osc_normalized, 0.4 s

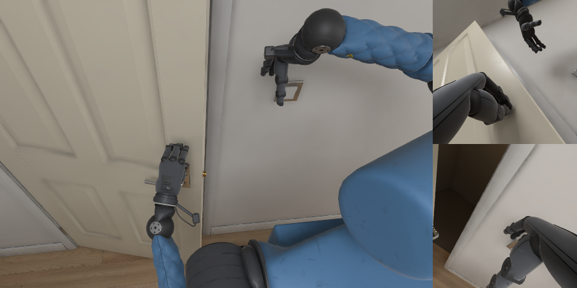R 468 59 1362, 0 0 -100, 100 0 0, 96, tips 17 -13 122, 29 106 124, 6 107 125, -18 107 121. L 438 295 1158, 95 -27 -17, -17 4 -99, 0, tips 15 -48 121, 24 -53 124, 6 -51 124, -13 -52 121. Camera -62 297 1777, 64 -12 -76, -13 -99 5

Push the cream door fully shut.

[0.000, 0.000, 0.000, 0.000, 0.000, 0.000, -1.00, 0.000, 0.000, 0.000, 0.000, 0.000, 0.000, 0.000, 0.000, 0.000, 0.000, 0.000, 0.000, 0.287, -0.071, -0.001, -0.003, 0.000, 0.102, 1.00, 0.000, 0.002, 0.006, 0.000, 0.000, 0.000, 0.000, 0.000, 0.000, 0.000, 0.000, 0.000]
